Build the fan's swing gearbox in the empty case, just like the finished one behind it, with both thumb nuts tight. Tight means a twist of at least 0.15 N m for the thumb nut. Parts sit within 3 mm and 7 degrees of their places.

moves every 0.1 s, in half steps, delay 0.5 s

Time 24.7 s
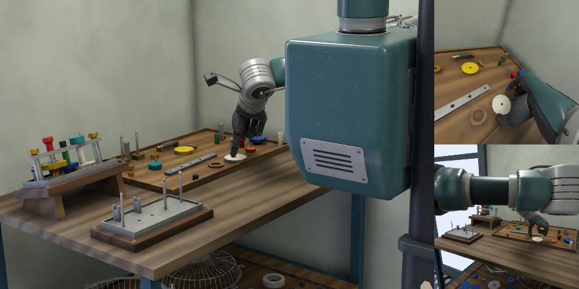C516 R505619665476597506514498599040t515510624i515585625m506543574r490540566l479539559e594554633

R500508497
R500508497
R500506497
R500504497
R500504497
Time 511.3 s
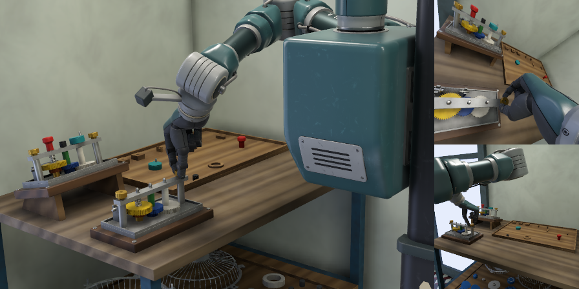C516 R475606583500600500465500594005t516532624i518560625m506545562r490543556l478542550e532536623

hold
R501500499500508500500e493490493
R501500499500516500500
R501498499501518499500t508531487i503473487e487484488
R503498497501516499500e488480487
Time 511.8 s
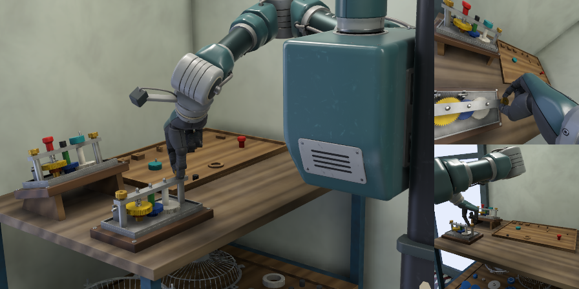C516 R475606583500600501471499596005t516532624i518560625m506545562r490543556l478542550e530535622

R501500499500516500500e488482487
R501500499500518500500e489484488
R507500495499518499500t494520490i504476488e489486488
R508498488499516499500t493508496e488486487
R506498487500516500500e488484487
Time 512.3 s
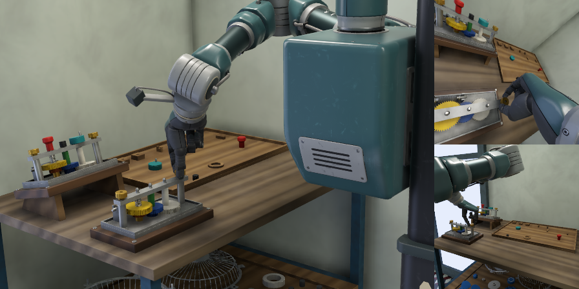C516 R475606583500600501479499598005t516532624i518560625m506545562r490543556l478542550e528533620

R501498496500496500500i504478489e503506505
hold
Rt493508496i504478489
Rt493509496
Ri504478489
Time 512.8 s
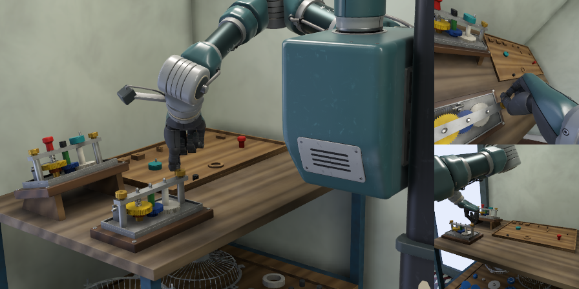C516 R475606584500600501495499600000t526555616i517553623m507545562r489544555l478542550e525528617

Rt493510495
Ri505477488
Rt493511494
R501498493
R500496494
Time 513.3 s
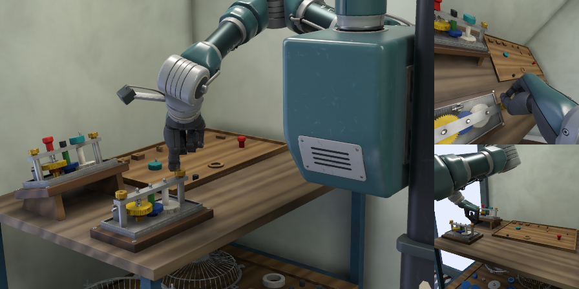C516 R474606585500600501493499600000t526554617i517551623m507545562r489544555l478542550e526529617

R500490494
R501484493500498500500
R501480493500490500500
R501480493500480500500t492510495i504480489
R502482491500472500500
R502484491500466500500t488489506i499504503m500499512r501497511l501497509
R504488490500462500500
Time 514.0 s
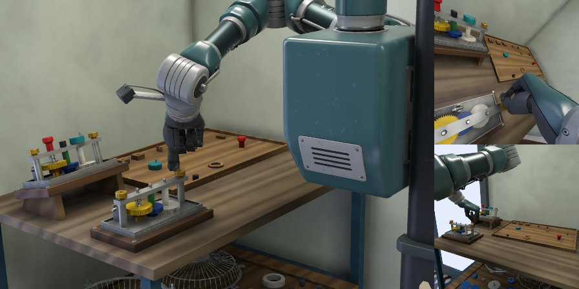C516 R474605585500600501493499600000t526554618i517550623m507545562r489544555l478542550e526528617

R504492490500462500500t489492505i500502502
R505494491500464500500t492502500i501492497m500500502r500500502l500500502
R504494493499464501500t495516493i504478490m500500497r500500497l500500498
R504496493499462501500t498527485i507468482
R504498493500466500500m500500497r500500497l500500497
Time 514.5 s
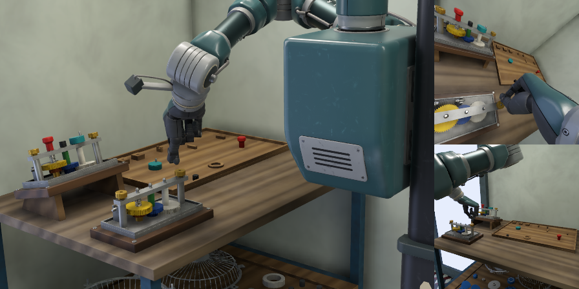C516 R475600584500600501473499596000t526552619i517549623m507544564r490543557l479541552e530525619

R502500494500480500500i506470483m500500497r500500497l500500497
Rt495523487m500500497r500500497
Ri506472484m500500497r500500497l500501498
Rm500500497r500500497l500501498
Rt498519490i505475487
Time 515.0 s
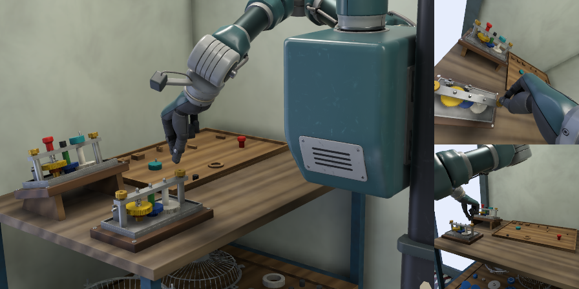C516 R476599582499600500441499581000t523547623i516552626m507543571r490540564l479539557e539524623

Rt497513494i502488495m500499503
Rt492489504i500511503m499501525r500500501
Rt489462507i500540505m498527552r500500503l500500502
Rt490443503i505553501m499551553r500499504
Rt494452499i506539499m501561534r500500507l500499505
Rt497471496i506522496m501535510
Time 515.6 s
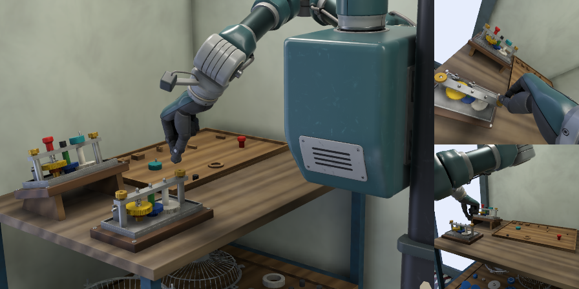C516 R476599582499600500434499575000t526549622i517550625m507544566r490541559l479540553e541524625

R500498497t498486496i503510497m501519500l500499504
Rm500508499
Ri501503499
hold
hold
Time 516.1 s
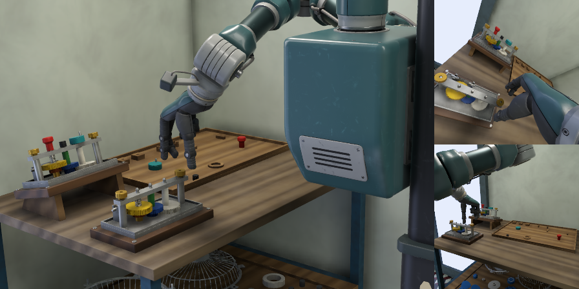C516 R476599582499600500434500576074t517502627i520596627m505586625r490540563l479540555e541524625

hold
hold
hold
hold
hold
hold
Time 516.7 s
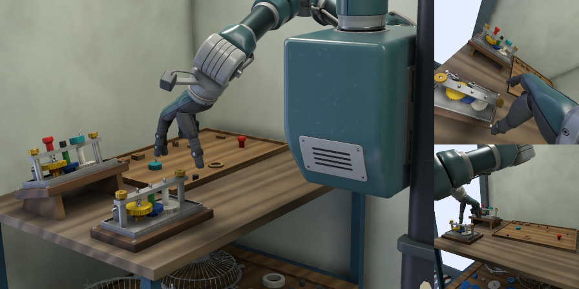C516 R476599582499600500434500576096t515488623i524606624m506606625r490540566l479539559e541524625

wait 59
Rt500504501i500499500m500499500
R499500499500494500500t500512502i500494501m500493500
R500502500500484500500t500517502i500489501m500488500
R500504500501476499500t500515501i500486501m500488500
R500506500503472500500t500511500i500488500m500488500
R499508499501470501500t500510500i500489500m500488500
R500508500500468500500t500513500i500489500m500488500
R500508500500468500500t500513500i500488500m500488500
R500510500500472500500i500488500m500488500
R500510497500474500500t500501500i500498500m500498500
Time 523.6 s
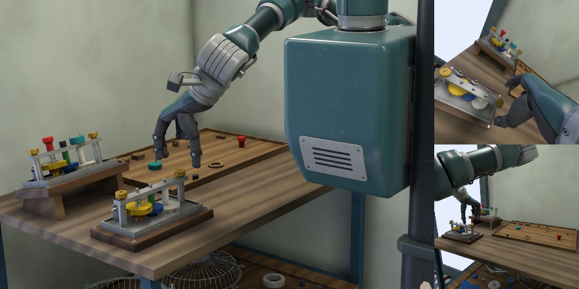C516 R475599582500600500425500566074t515505625i524592626m506594625r490540566l479539559e544525626

R500510497500476500500t501511498i499494499m500494499r500500498l500501499
R500510500500482500500t500501500i500498500m500497500r499500500l500500501
R500510500500488500500t500508498i500493499m500494499r500500499l500500499
R500510497500492500500t499496500i501500500m500499500l500500501
R500508497r500500501
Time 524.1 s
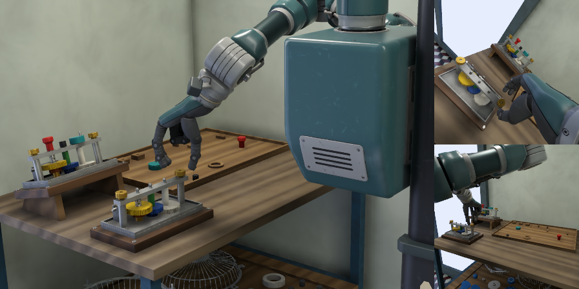C516 R475602583500600501410499543040t515520625i524575626m506576625r490540566l479539559e552528629

R501506499i500502501r500500501
R501504499500500500500t500498501
hold
hold
hold
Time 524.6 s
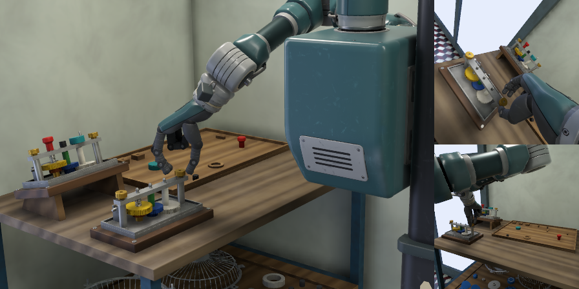C516 R475605583500600500405500530032t515525624i524571625m506572625r490540565l479539559e555530631

hold
Rt500505500i500494500m500497501
R501500496t500506500i500493500m500496501
Ri500493499m500496500
Rt500505500i500493500m501494500
R500500497t500505500i500494500m501494500
Rt500505500i500495500m500495500
Rt500505500i500493500m500494500
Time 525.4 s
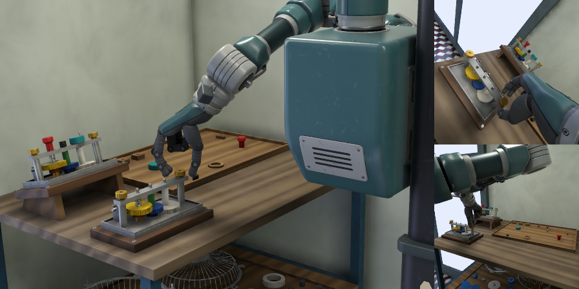C516 R475606583500600500405500530035t515522625i524572626m506572625r490540566l479539560e556531631

Rt500500499i500497500m500494500
Ri500499500m500494500
Rm500494499
Rt500499500m500494499
Rm500494499
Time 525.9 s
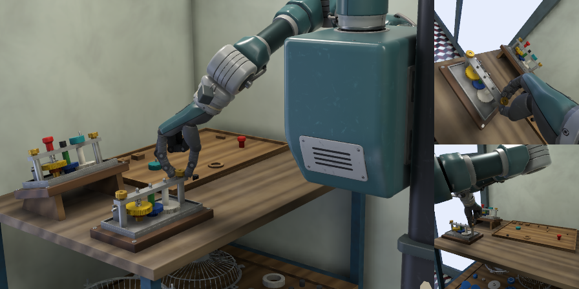C516 R475606583500600500405500530018t515530625i524561626m507564626r490540566l479539560e555531631

Rt500507498i499494498m500497498r500500499l500500499
Rt501515496i498490497m499494497r500500497l500500497
Rt501518494i498489496m499493496l501500497
Rt502518494i498490496m499493496r500500497
Rt502515495m500494497r500500497l501501498
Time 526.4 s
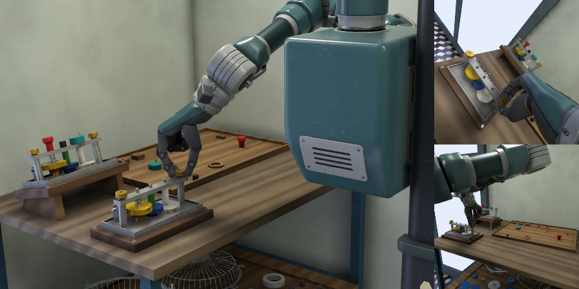C516 R475606583500600500405500530013t515530624i524559626m506556625r490540566l479539560e555531631

R500500497500502500500t502519493i497489496m500492496r500500497l501500498
R500500497500506500500t502515495i498491497m500494497r500500497l500500498e497494497
R500498497500510500500t502516495i498490497m500493497r500500497l500500498
R500500497500514500500t502517494i498489496m500492496l500500498
R500500497500514500500t501515495i497491497r500501497l500500498
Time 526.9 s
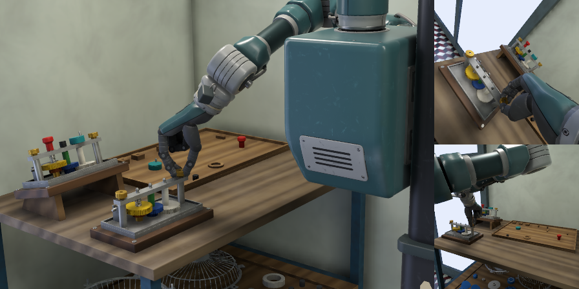C516 R476606583500600500405500530005t515535623i524556625m505553624r490540563l479539557e555531631

R500500497501514501500t501517494i497490496m500491496l500500498
R500502497503514500500t501516494l500501498
R500502497501514499500r499501499
R498500496499512499500t502517494i497489496l500501499
R496500496500512500500t502518494m501492496r499501499l500501499
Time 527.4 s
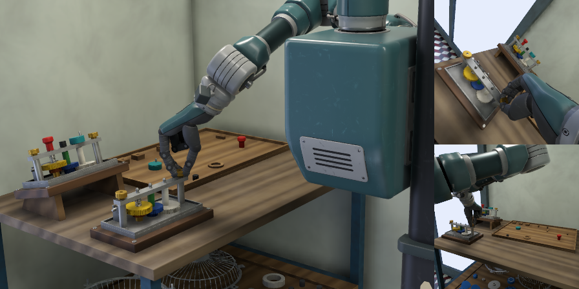C516 R476606583500600500407500537003t516536623i525554625m505553624r490540559l479540554e554530630

R494500498500514500500t502516494r500501499l500501499
R494502495500514500500t502519492i494485494m500495497
R494502495500512500500t503522491i494483494m500495498
R495502493500512500500t505524490i494482493m500496498
R495502493500514500500
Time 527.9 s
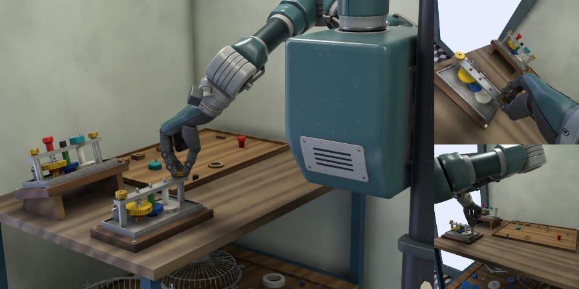C516 R476606583500600500412500548000t515538623i526556626m505549623r490542557l478541551e551530630

R495500488500512500500t508524490i493481493m499497499
R495500488500512500500t507524490
R495500488499512501500
R495500488497512500500t507526489i498477491m499495498
R495500488497508500500
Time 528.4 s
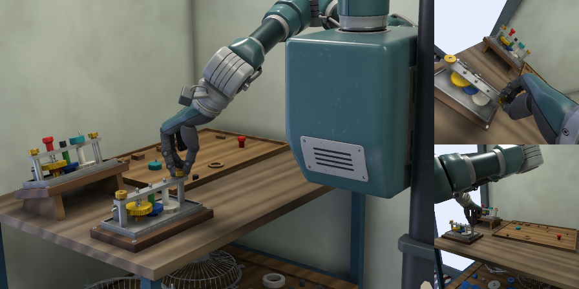C516 R476606584500600501419499559000t510540622i526556626m506542620r490543556l478542550e547530628

R496500486500504500500
R496500486500504500500i491480492
Ri489482493
R496502486499502501500t508527489i489481493m499494497
R495502488499504501500i491480492
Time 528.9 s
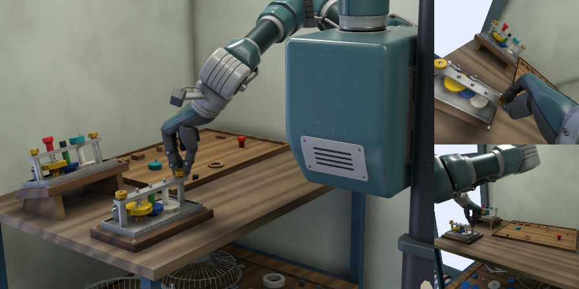C516 R476606584500600501427499568000t511539623i521557627m506541621r490543556l478542550e543530627

R494502489499508499500m500498498
R492502491499512499500t506523490i497476491m500500499
R491504492500512500500t506525488i498474490m500497498
R493502493500512500500i500473490
R488502489499512501500
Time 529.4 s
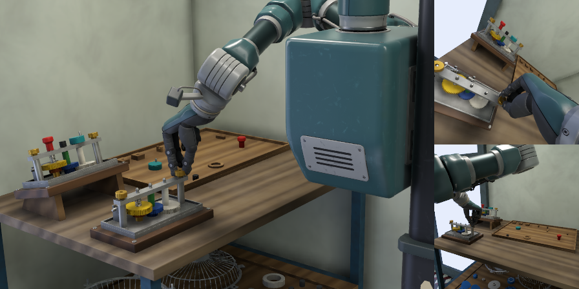C516 R477606584500600501430499571000t511541623i524558628m505540621r490543556l478542550e542530627

R488502481497512500500t505517492i495478491
R496500475497510500500t502507497i494483493
R502498480500510500500t502503499
R503498497500498500500
hold
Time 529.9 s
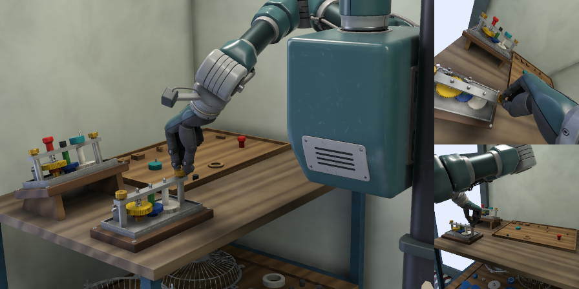C516 R477606585500600502439499579000t513549620i524556627m505537619r490543556l478542550e540530626

R503500497t502503498
hold
hold
hold
hold
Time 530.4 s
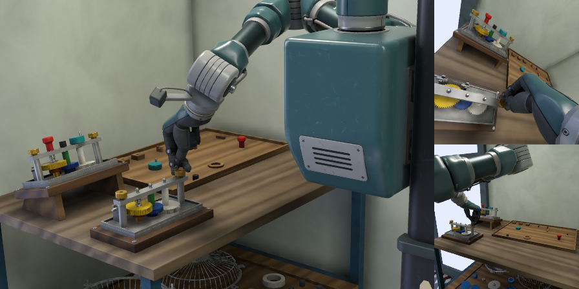C516 R475606585500600501445499584000t516561615i525551626m505534617r490543556l478542550e537530625

hold
hold
hold
hold
hold
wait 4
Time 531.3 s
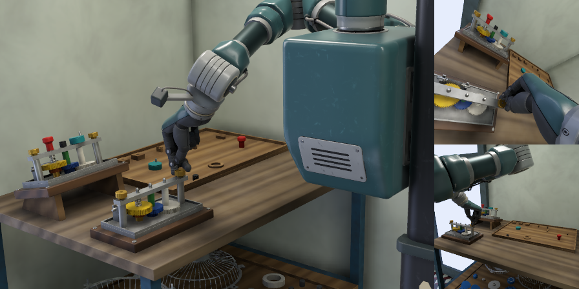C516 R475606585500600501444499583000t515561615i524551626m505533617r490543556l478542550e538531625

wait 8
R505496497
R506492500
R504486501
R504482501
R505482497
R502484494i497489495
Rt502498501i499496497m500507502l500500501
Rt503501500i499494496m500506502r500500501
Rt504503498i500492495m500504501
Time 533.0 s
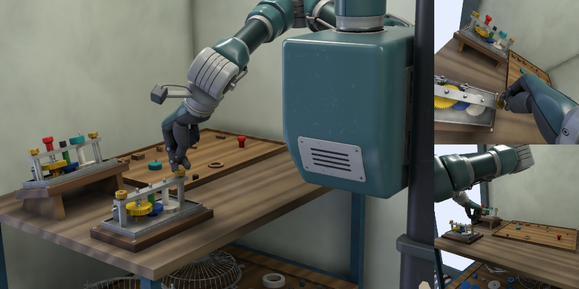C516 R475604586500600501444499583000t515561615i523548625m505535618r490543556l478542550e539530625

R501498499m500503502
Rt502503499i497494496m500503502
Rt502501500i498497498r500500499
R500500494501490501500t501492504i500504501m500509504r500499501l501499501
R501500493501480501500t500473509i503518504m500523507r500499505l501498505
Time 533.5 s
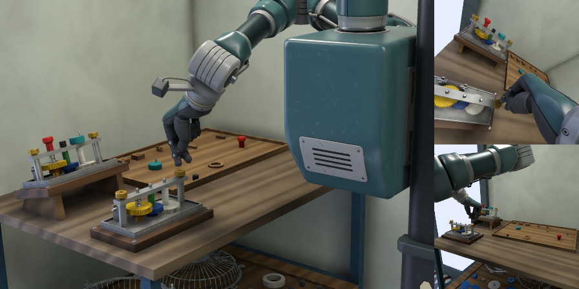C516 R476602585500600501444499583000t515561615i522544624m505536617r490543556l478542551e540528625

R502500491500472500500t501466510i503527504m500533508r500498506l501498506
R501500490500468500500t500464510i503524504m501530507
R501500490501468501500t499462511i503522505r500499505l500499504
R499500492500468503500t500463510i503523506m501516503r500499504
R501500490500470503500i503521505m501507501
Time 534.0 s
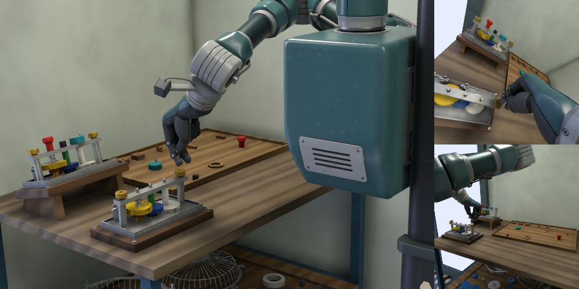C516 R476602585500600502440498580000t516562614i522543622m505538618r490542557l479541552e541528626

R501498493500474500500i499509501
R500498494500482500500
R501500496500488500500i499502500
hold
hold
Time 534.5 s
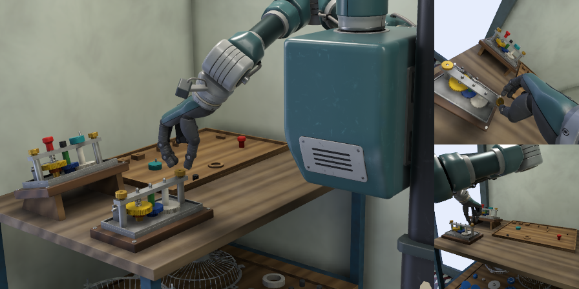C516 R476602583498600501420498559027t515526624i524566625m506571625r490540565l479539559e548529628

R500500497
hold
hold
hold
R500504497
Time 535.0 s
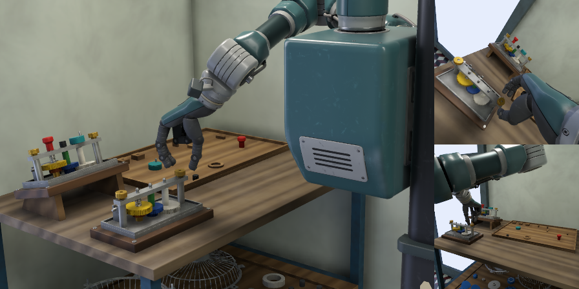C516 R476602583498600501413498549036t515521624i524572625m506572625r490540566l479539559e552530630

R499508499
R499510499
R497510497
R498512496
R500512497
R500510497
R500506497
hold
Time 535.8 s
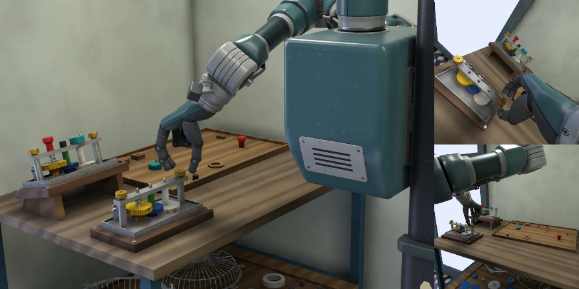C516 R476604583498600501413498549036t515521624i524572625m506572625r490540566l479539559e551531630

R501500499
hold
R500500497
R500500497
hold
